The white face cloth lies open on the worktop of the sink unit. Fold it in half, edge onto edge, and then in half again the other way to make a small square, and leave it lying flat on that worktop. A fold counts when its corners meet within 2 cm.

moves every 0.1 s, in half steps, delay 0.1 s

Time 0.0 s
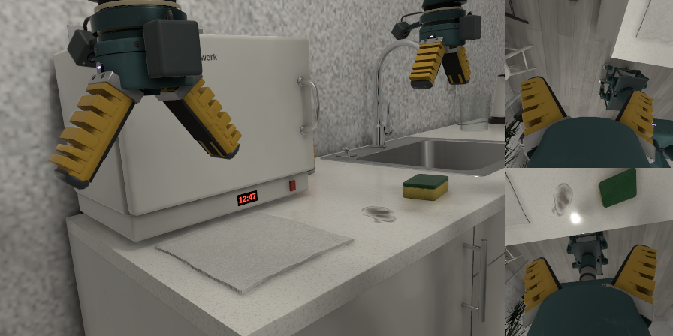C511 R580506428500600500578500562087e646421390 L478515331500600500579500562087e544428294

hold
R486506492500494500500 L504504511500506500500
R463516479500484500491 L509512528500516500491
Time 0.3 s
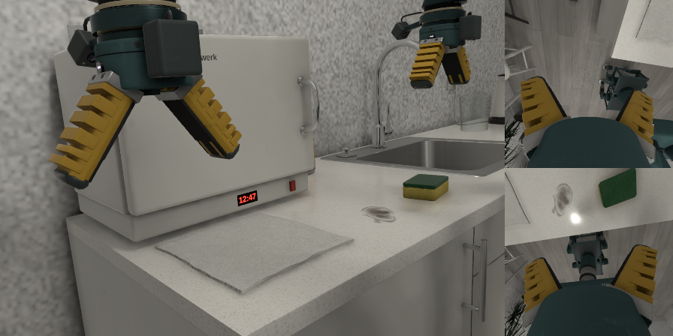C511 R579506428500600500578500562087e646421390 L478515331500600500579500562087e544428294

R439526469500468500500 L516522549500532500500
R421536461500452500478 L518530563500546500478
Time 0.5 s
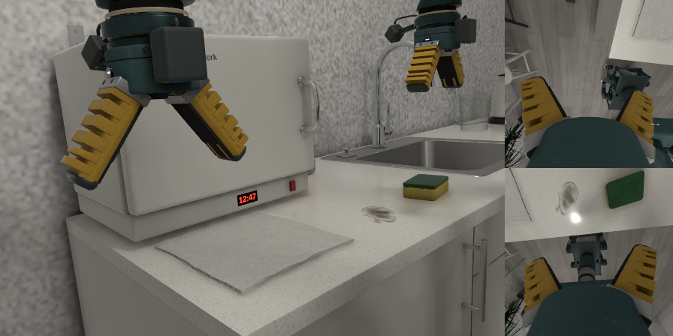C511 R575508425500600500573500568085e644422390 L479516335500600500583500556085e544429295

R418540457500444500500 L521534566500556500500
R423540457500440500486 L521532562500558500486
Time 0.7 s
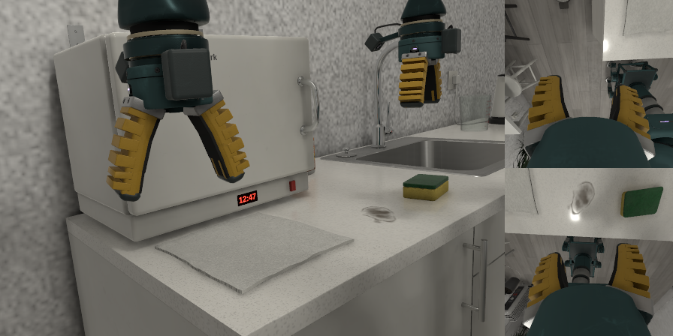C511 R566512421500600500559500581067e638424391 L481520341500600500592500540066e542430298

R429538462500438500500 L519532556500560500500
R431540463499436502486 L519532556500562500486
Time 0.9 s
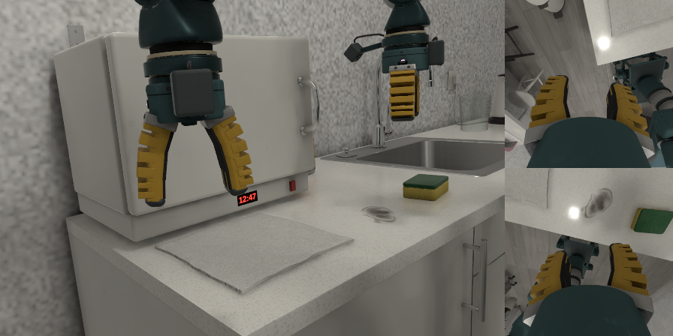C511 R558516417501600500540500592054e631428392 L483523348500600500598500519054e540431300

R436542467499440502500 L517534551500560500500
R438542466499438502489 L517536549500560500490
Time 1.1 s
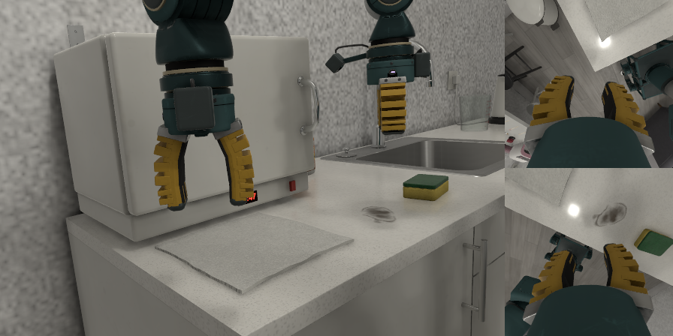C511 R551520413500600500518500598042e625432393 L485527353500600500600500497042e538433303

R438546466502438501500 L516538547500560500500
R438550466502440501500 L515540546500560500497
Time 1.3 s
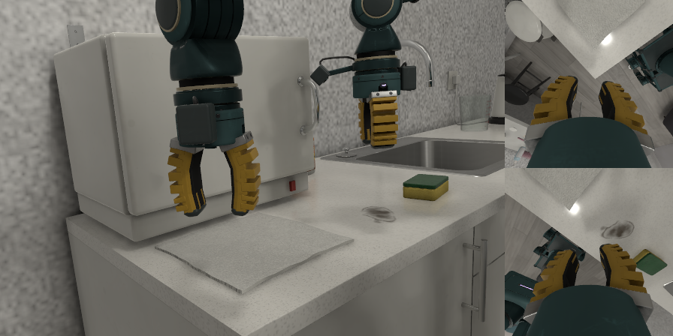C511 R545524410500600500496500600033e620436394 L487530358500600500597500476034e536436305

R438560466500438500500 L514548548501562498500
R438570468500436500500 L516556549501562498500
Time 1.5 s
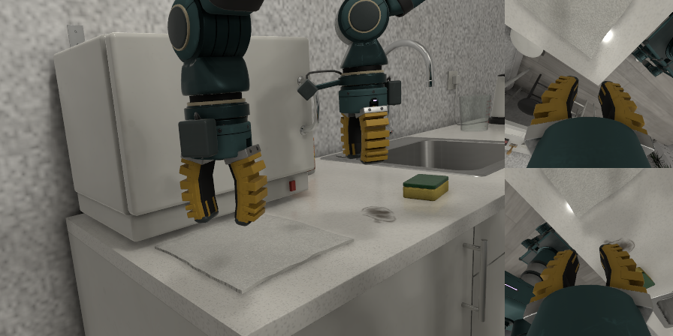C511 R539530407501600500475500597033e614441394 L489535363500600500589500455032e534438308

R445578471499444502500 L513562541502556501500
R454582475499452502500 L511564534502548501500
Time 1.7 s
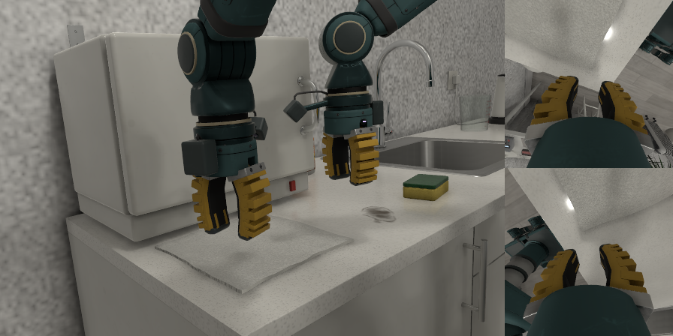C511 R532537403501600500453500588033e608448395 L490541368500600500577499436032e531442311

R472574485499468502500 L508558521500532500500
R484562491502484501500 L506546511500516500500
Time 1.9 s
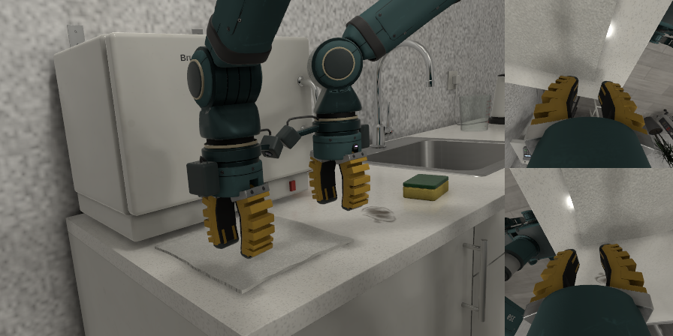C511 R528546401501600500440501580033e603455395 L491548371500600500566500425032e528446314

R495536498 L502528505
R501514498
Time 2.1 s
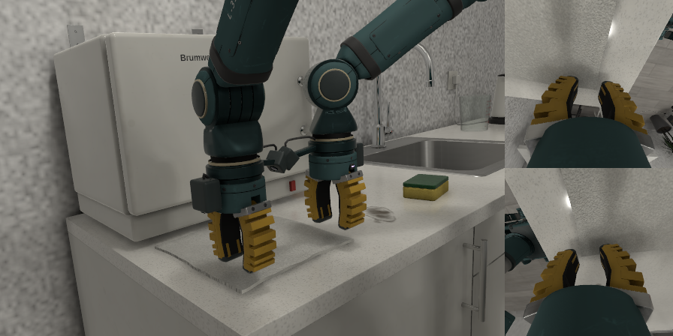C511 R527552400501600500437500578033e600460395 L492552372500600500563500422032e526450316

R502502501499500502500 L500502500
hold
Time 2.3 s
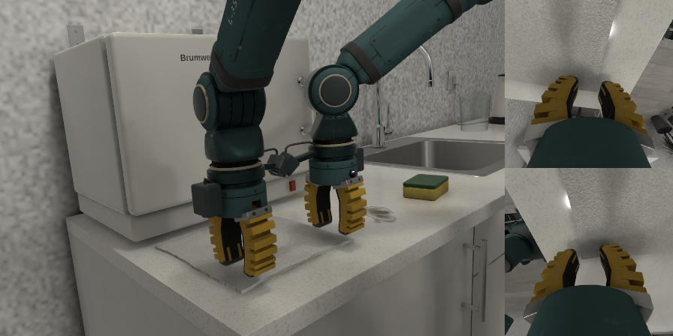C511 R527553400500600500437500578033e599461395 L492553372500600500563500422032e526450316

hold
R498504499 L501504498
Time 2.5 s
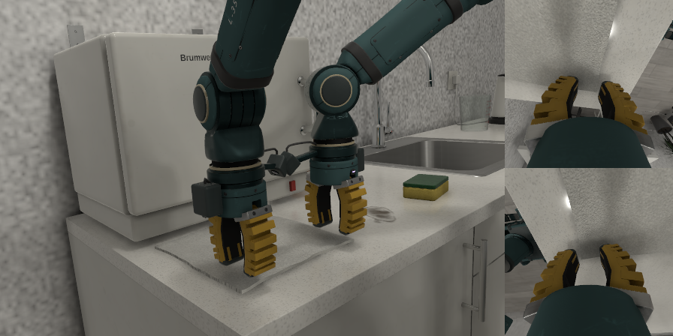C511 R527553400500600500437500578033e599461395 L492553372500600500563500422032e526450316

R498512499 L501512498
R497518501 L503518499
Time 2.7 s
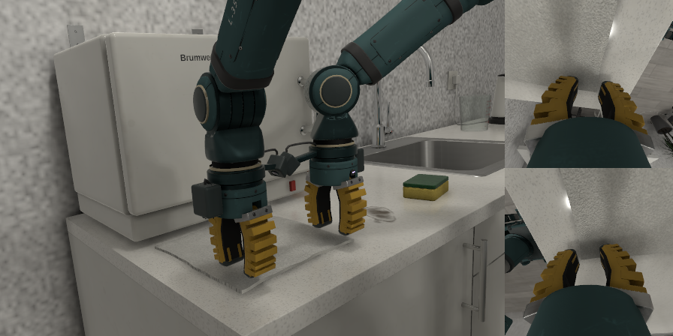C511 R527553400500600500437500578033e599461395 L492553372500600500563500423032e526450316

R497520501 L502520501
R500518500 L502516501
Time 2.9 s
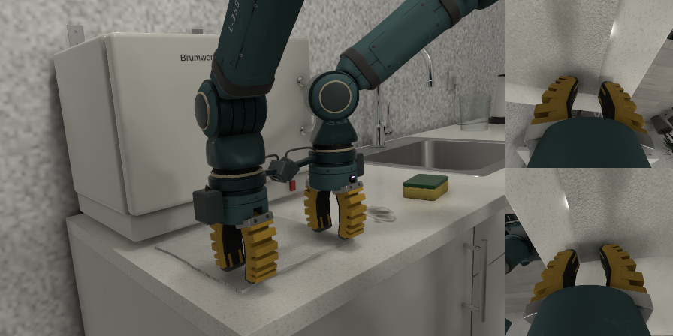C511 R526555401500600500437500578033e599462395 L492555372500600500563500423032e525451317

R501512498 L502510501
R500508500 L500506500
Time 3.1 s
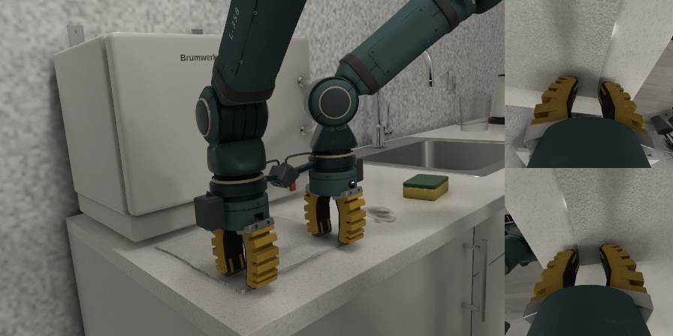C511 R526557400500600500437500578033e598463395 L492557372500600500563500423032e525452317

R500506500 L500506500
R500508500 L500508500
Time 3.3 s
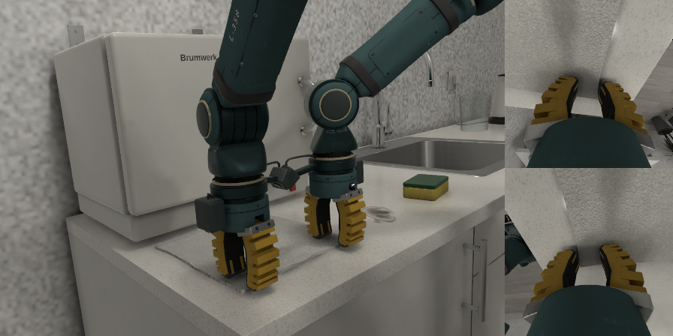C511 R526558400500600500437500578033e598464395 L492557372500600500563500423032e525452318

R500508500 L500508500
R500508500 L501508498
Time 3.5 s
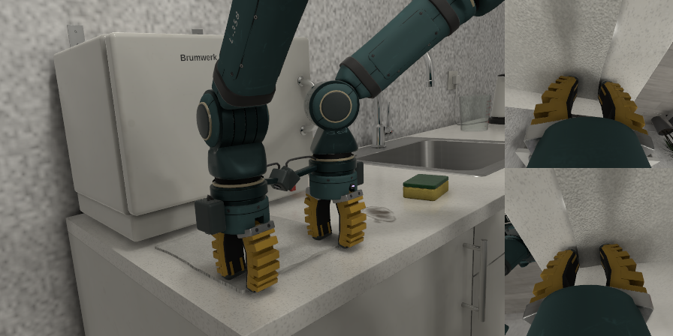C511 R526558400500600500437500578033e598464395 L492558372500600500563500423032e525453318

hold
L501506498
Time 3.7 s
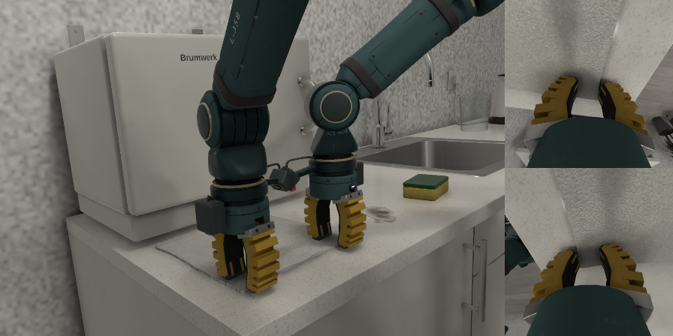C511 R526558401499600500437499578033e598464395 L492558372500600501563501423032e525453318

R501506498499500497497
hold
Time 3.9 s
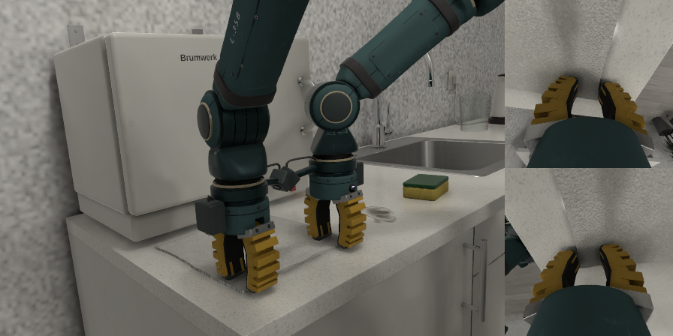C511 R526558401499600500437499578033e598464395 L492558372499600501563501423032e525453318

hold
hold
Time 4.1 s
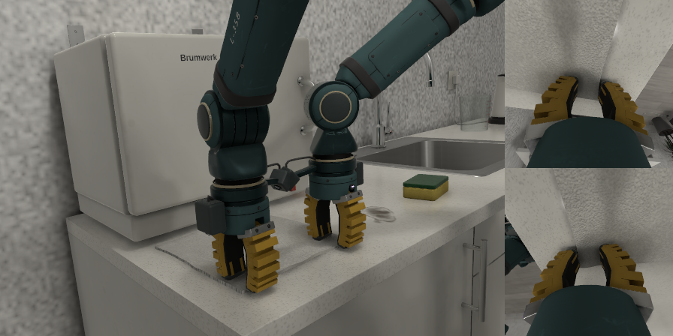C511 R526558400500600501437499578032e598464395 L492558372499600501563501423032e525453318

hold
R500506500498500499490 L501506498498500499490
L500506500
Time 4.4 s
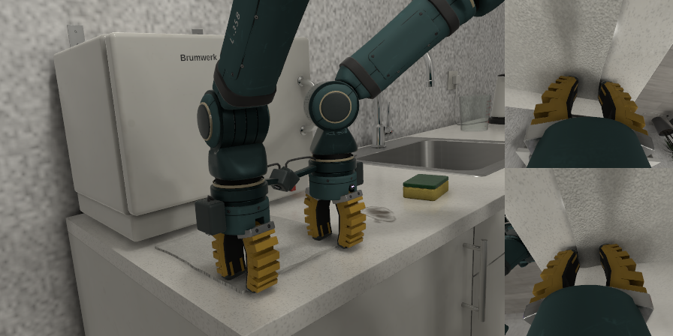C511 R526558400500600501437499578032e598464395 L492558372499600501563501423032e525453318

R500508500498500499490 L500506500499500497490
L500508500
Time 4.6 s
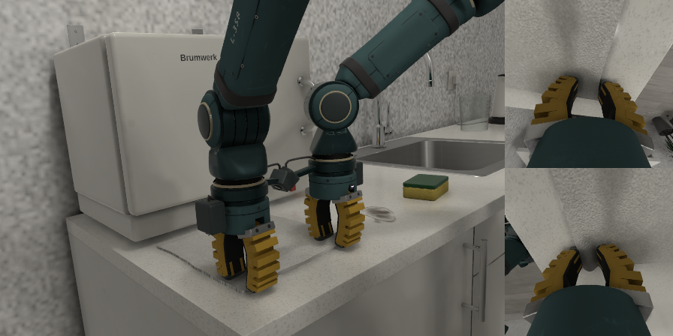C511 R526558401500600500437499578024e598464395 L492558372499600501563501423032e525453318

R499506502498500499492 L499506502
L499506502498500499490
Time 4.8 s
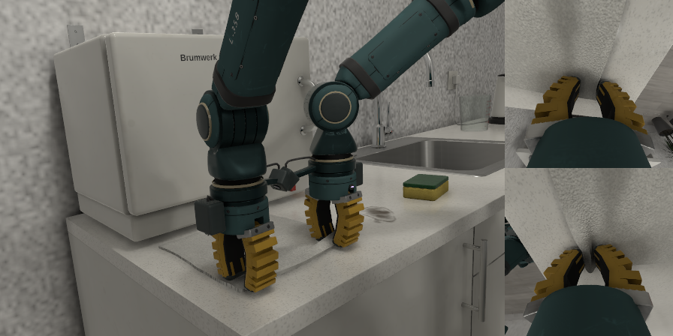C511 R526558401499600500437499578017e598464395 L492558372500600501563501422025e525453318

R499506502501500498495 L499506502498500499490
R499508502501500498495 L499506502498500499490
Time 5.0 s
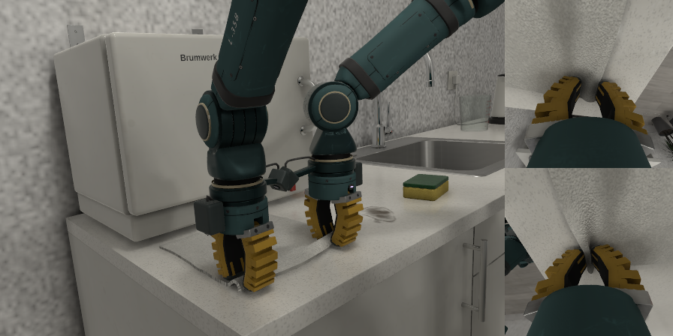C511 R526558401499600500437500578010e598465395 L492558372500600501563501423024e524453318

L500506500498500499490
L500506500498500499491
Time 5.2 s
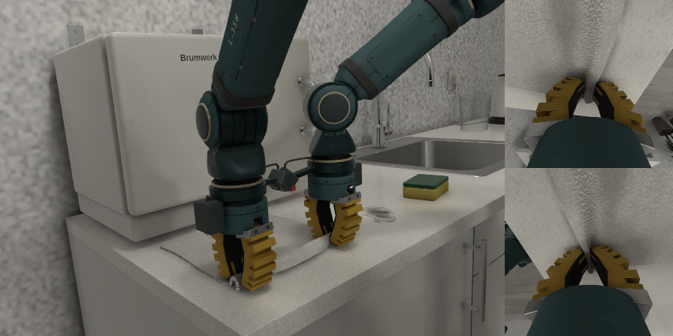C511 R526558401500600501437499578005e597465395 L492558373500600500563501422016e524453318

L498506499498500499494
R500506500498500499490 L498506499501500498495
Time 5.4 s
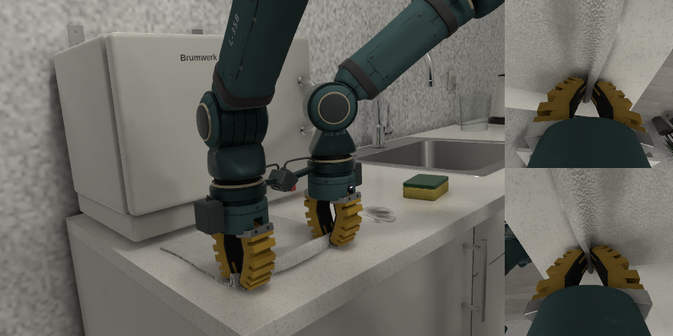C511 R526558401500600501437499578005e597465395 L492558373499600500563500422009e524453318

hold
L501506498
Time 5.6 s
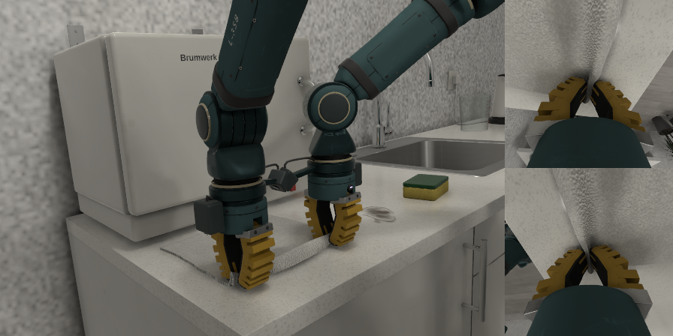C511 R526558401500600500437499578003e597465395 L492558373500600500563501422006e524454318

L501506498498500499500
R499502502 L501500498
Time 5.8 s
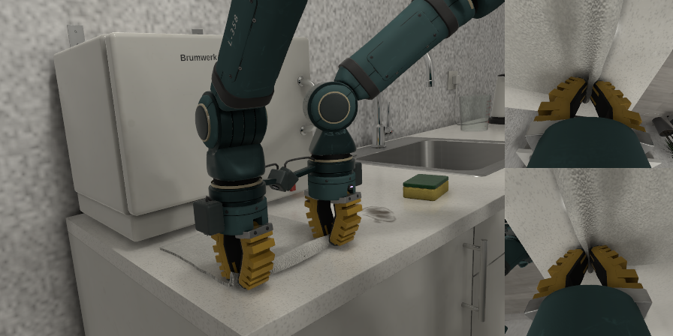C511 R526558401500600500437500578003e597465395 L492558373500600501563501422006e524454318

R499480502 L500480500498500499490
R497454501 L497454501
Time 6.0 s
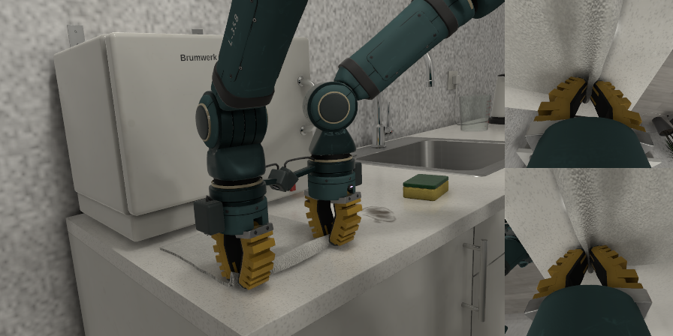C511 R526558401500600500437500578003e597465395 L492558373500600501563501422006e524453318

R497426503 L497426503
R498414504 L497414503
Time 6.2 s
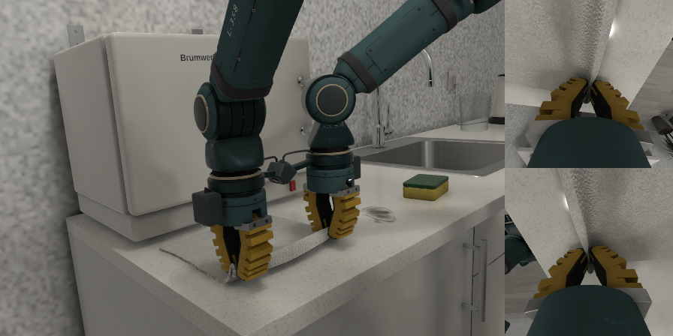C511 R525554401500600500437500578002e599462395 L491554373500600500563500422002e526451317

R495418506 L495418506
R493432506 L494434508
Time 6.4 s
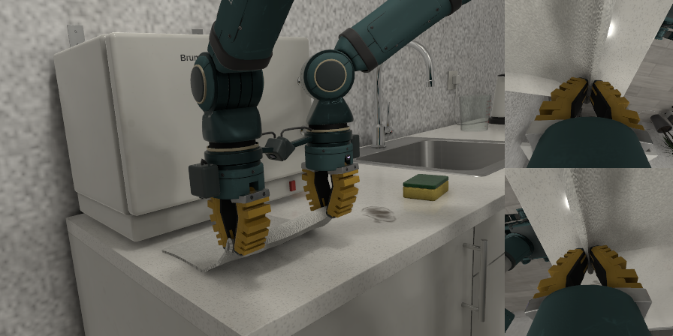C511 R525545402500600500437500578002e601458395 L491545373500600500563500422002e528447315

R496464505 L496464505
hold
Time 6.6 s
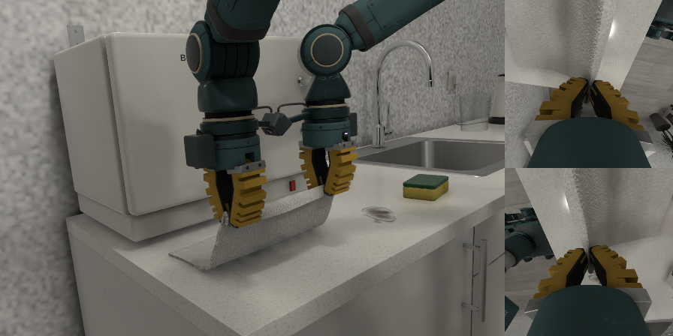C511 R525538402500600500437500578002e602456394 L491537374500600500563500422002e530444314

hold
hold
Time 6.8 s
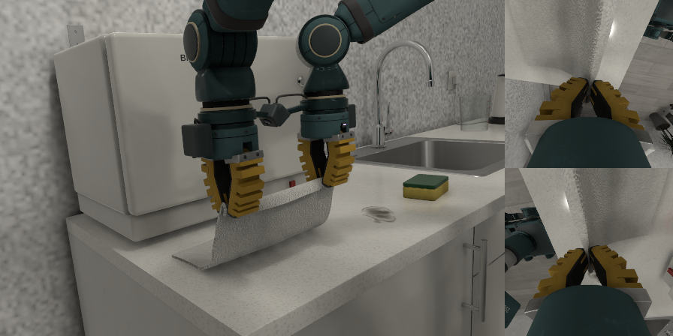C511 R525536403500600500437500578002e602455394 L490536374500600500563500422002e530444314

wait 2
R500500500
hold
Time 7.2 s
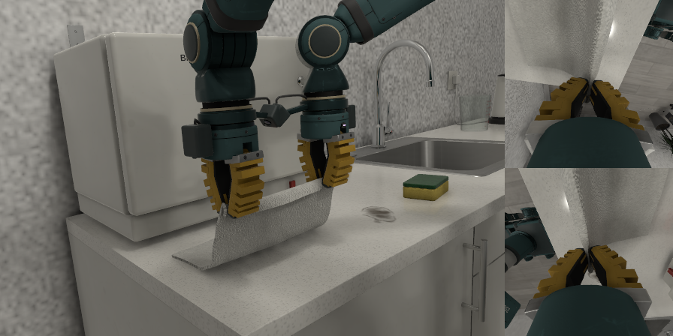C511 R524536403500600500437500578002e602455394 L490536374500600500563500422002e530444314

R498500504 L498502504
R487502518 L487504518
R476508533500502500500 L474508534500502500500
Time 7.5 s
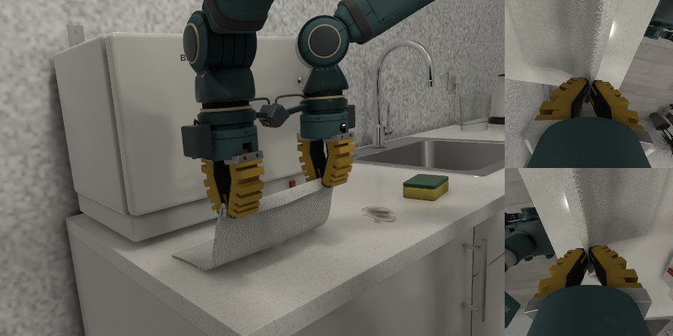C511 R524536403500600500437500578002e602455394 L490536375500600500563500422002e530444314

R468520543 L464518547
R465530544500502500500 L463528549500504500500
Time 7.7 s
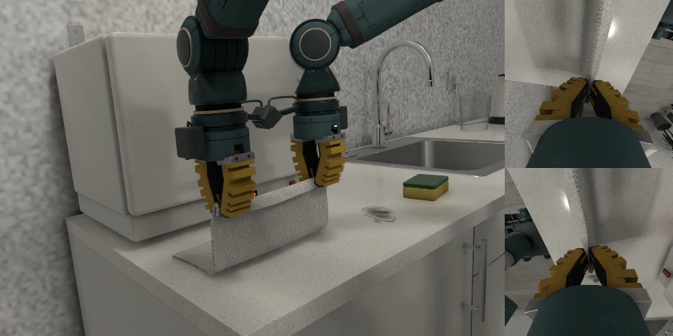C511 R521537407500600500438500578002e601459395 L487537379500600500563500422002e529447316

R469536541500504500500 L466536546
R471544540 L468544543500504500500
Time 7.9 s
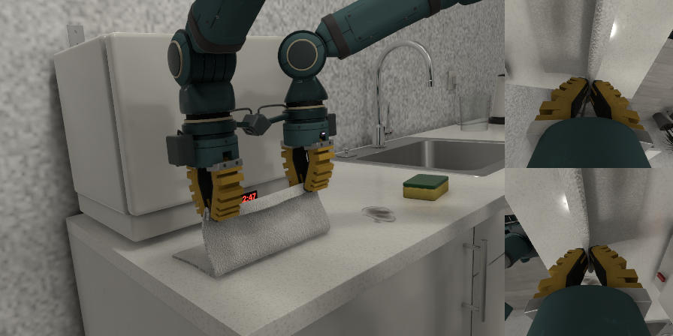C511 R518540412500600500438500579002e598465396 L483540384500600500562500421002e526452321

R476550535502504501500 L472550538
R479550528 L477552531
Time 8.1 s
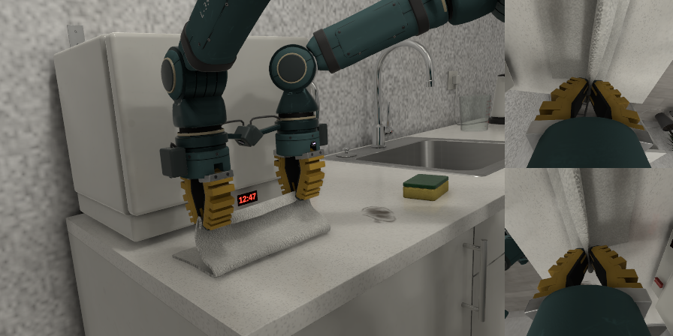C511 R515545416500600500439501579002e595472396 L480545388501600500561499421002e524458325

R486542516 L485544519
R491532509500500500531 L491534509501502503531
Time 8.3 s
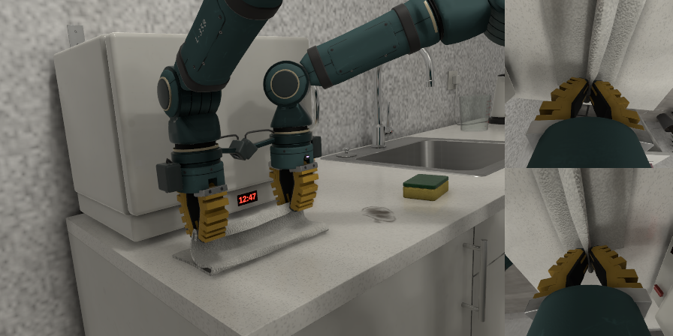C511 R513550418500600500440500580002e592479396 L478550392501600500561499420002e523464329

R496518505 L497520503
L499506502500500500500
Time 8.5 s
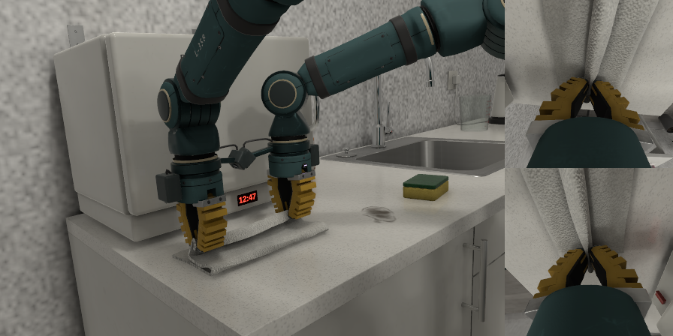C511 R512553419500600500440500580002e591483396 L477553392500600500560500420002e522467331

L500500500
hold
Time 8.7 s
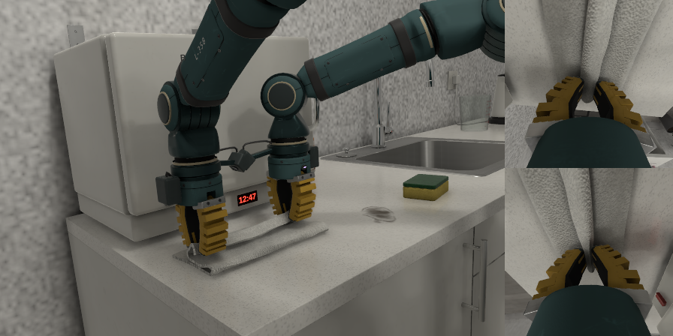C511 R512553419500600500440500580019e591484396 L477554392500600500560500420027e522467331

hold
hold
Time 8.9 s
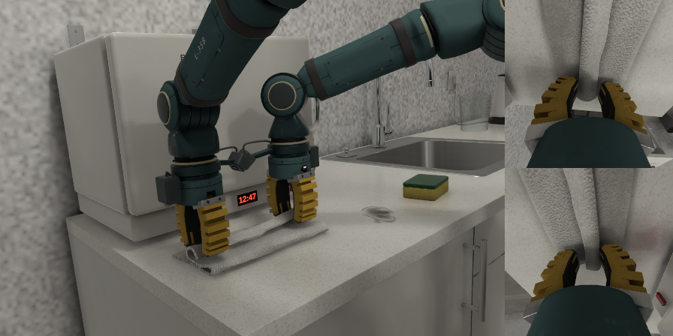C511 R512553419500600500440500580033e591484396 L477554392500600500560500420032e522468331

hold
hold
R508470501 L500488500
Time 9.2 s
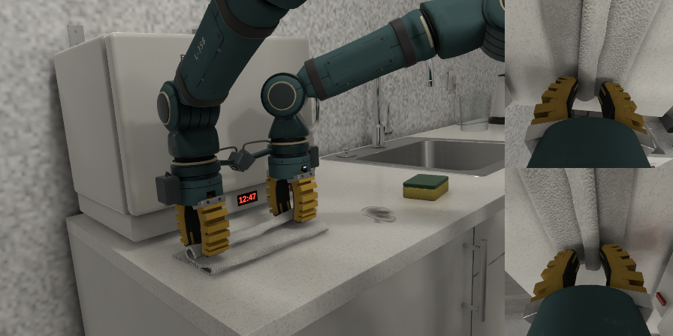C511 R512553419500600500440500580033e591484396 L477554392500600500560500420032e522468331

R519440502 L500476500500498500500
R537416505 L502464501500490500500
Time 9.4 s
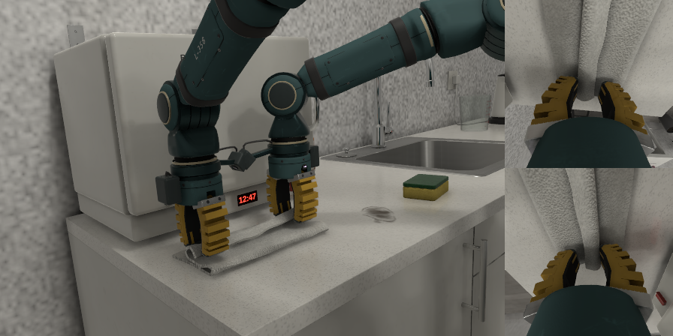C511 R513552419500600500440500580033e591482396 L477553392500600500560500420032e522467331

R554418506 L500462500500476500500
R561430510 L498466499500454500500
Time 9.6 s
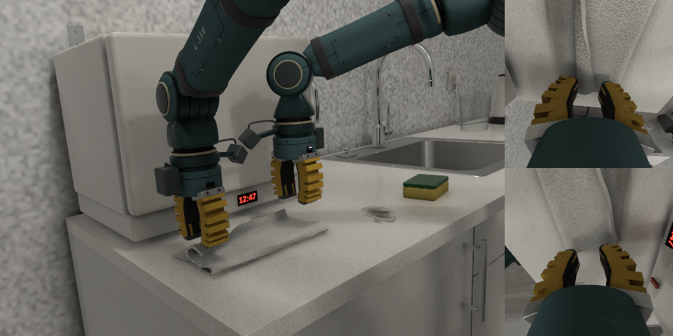C511 R516543419500600500440500580033e595473397 L477549392500600500562500422032e523465331

R562444512 L498470499500436500500
R560458513 L499474497500426500500
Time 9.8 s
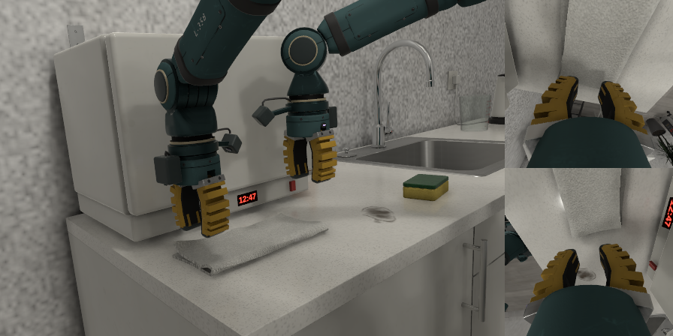C511 R522536420500600500440500580033e601463400 L477546392500600500573500432032e524463331

R554466515500500500511 L498482495500424500500
R554470517 L498498495500422500500
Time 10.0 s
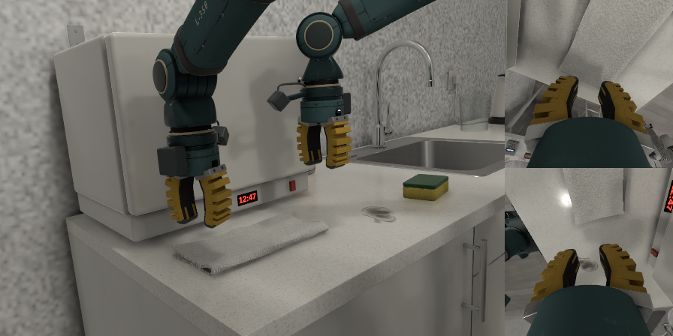C511 R529531422500600500440500580033e607456401 L477543392500600500588500453032e525461331

R552474516500500500527 L498512495500422500500
R553478519 L497520497500424500500
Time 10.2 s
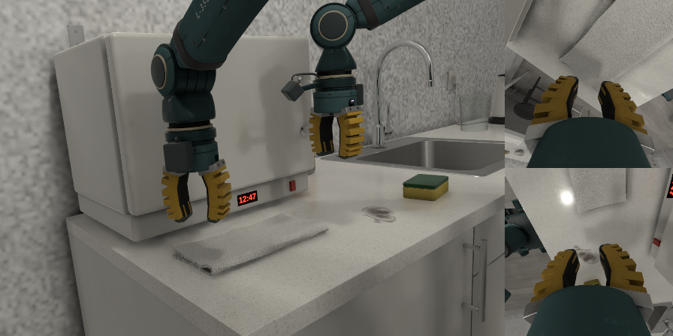C511 R534528423499600501440499580035e612451403 L477542391500600500598500479032e526459332

R555480524499500497522 L498524499500424500500
R557484530 L500524500500424500500
